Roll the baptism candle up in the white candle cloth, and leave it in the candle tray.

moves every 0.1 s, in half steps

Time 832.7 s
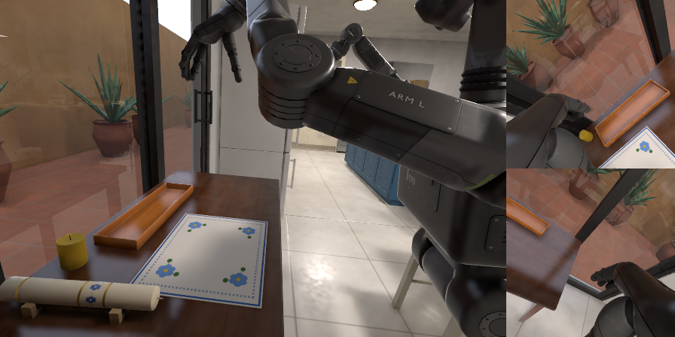C518 R560491501500600501403500523096t515488623i521606624m504606625r487607622l472604602e641492490 L478492397500600499597500478096t515512623i521394624m504394625r487393622l472396602e515496336

hold
R503494496
L503496496
R498504498
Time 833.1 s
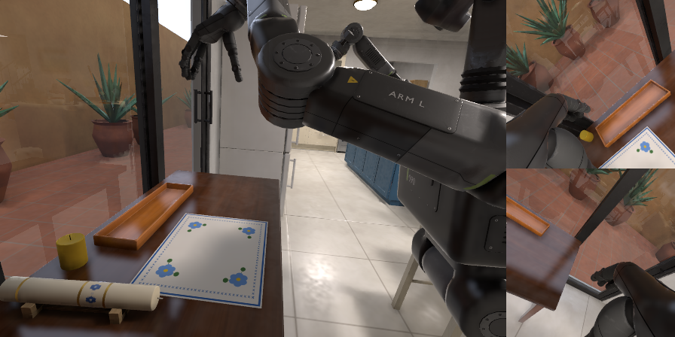C518 R560490501500600501403500523096t515488623i521606624m504606625r487607622l472604602e641492490 L478491397500600499597500478096t515512623i521394624m504394625r487393622l472396602e515496336

R493518503498504500500
R487538506494506497500
R478556509492506497500
R467576505493506495500e483546518
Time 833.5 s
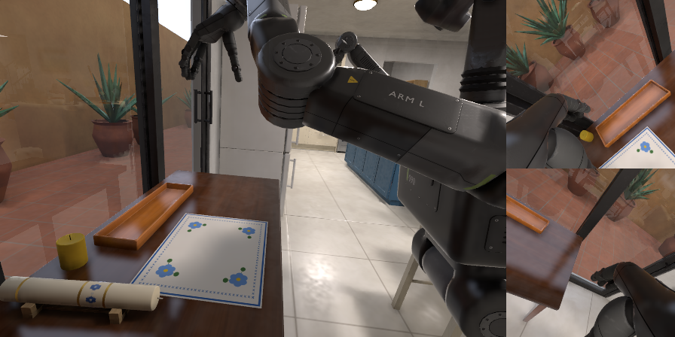C518 R557500503501600497403502526096t515488623i521606624m504606625r487607622l472604602e640497492 L478491397500600499597500478096t515512623i521394624m504394625r487393622l472396602e515496336

R456592500493508495500e479554519
R447604488493506493500e469564522
R437612475493502493500e454570524
R426618455493498493500e444570522
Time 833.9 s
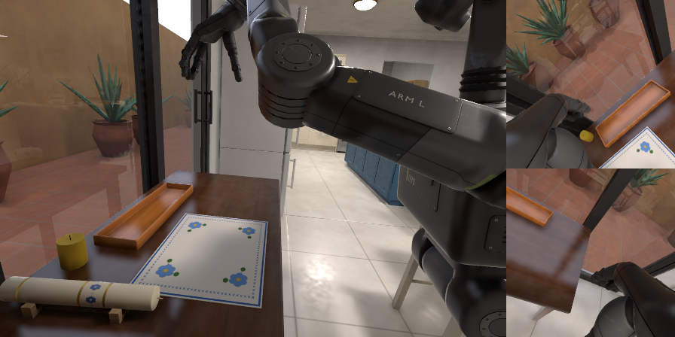C518 R546522500506599491405509529096t515488623i521606624m504606625r487607622l472604602e633509497 L478491397500600499597500478096t515512623i521394624m504394625r487393622l472396602e515496336

R417616433495496495500e435570519
R414612411499490496500e427564514
R415602390502486498500e420558506
R419586375504482503500e415548500
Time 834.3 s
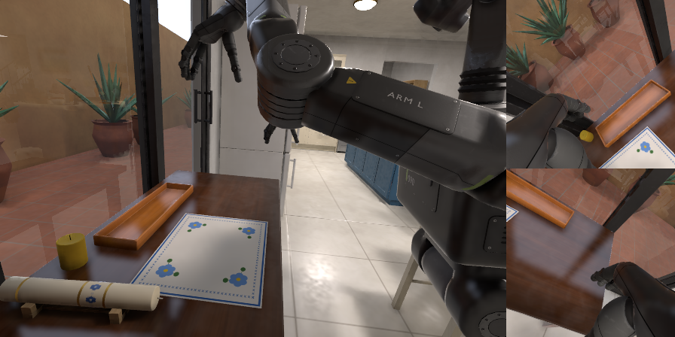C518 R528544482510599491403511522096t515488623i521606624m504606625r487607622l472604602e618522499 L478492397500600499597500478096t515512623i521394624m504394625r487393622l472396602e515496336

R427576364503478505500e416542496
R438564357505476507500e416532492
R452550359507474509500e415524485
R464538363506474511500e422516482
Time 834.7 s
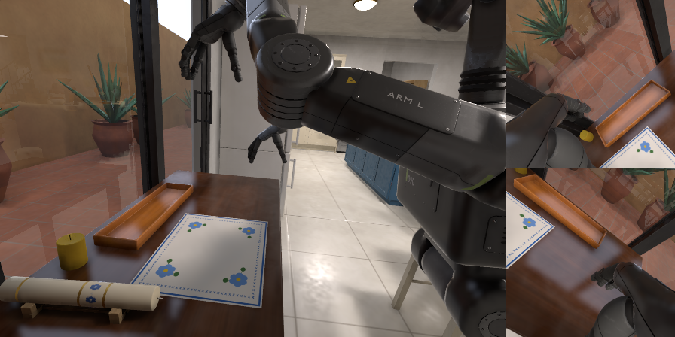C518 R516556455506600496400506505096t515488623i521606624m504606625r487607622l472604602e600529498 L478491397500600499597500478096t515512623i521394624m504394625r487393622l472396602e515496336

R476530373504476511500e430508482
R488524389505478509500e440502483
R495516410503482507500e452500485
R500510433503486507500e464500487
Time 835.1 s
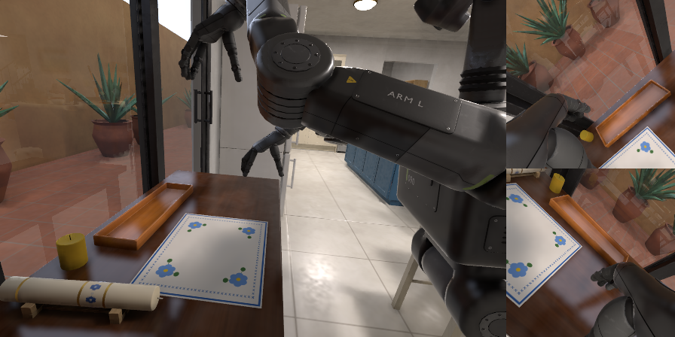C518 R512561434501600500400501491096t515488623i521606624m504606625r487607622l472604602e587530494 L478491397500600499597500478096t515512623i521394624m504394625r487393622l472396602e515496336

R501506454501490504500e477500493
R502502474502494502500
hold
hold
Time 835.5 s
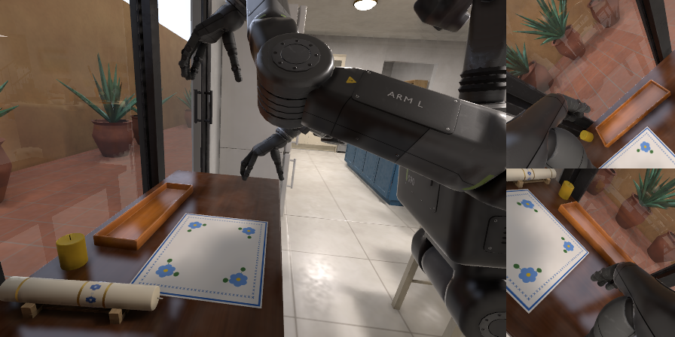C518 R512562430500600501401500488096t515488623i521606624m504606625r487607622l472604602e584530493 L478491397500600499597500478096t515512623i521394624m504394625r487393622l472396602e515496336

hold
hold
hold
R503496496
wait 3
L493514481500488500500t500496501i500505501m500505500r500505500l500503502e493500481
L481532463500476500500e486504459
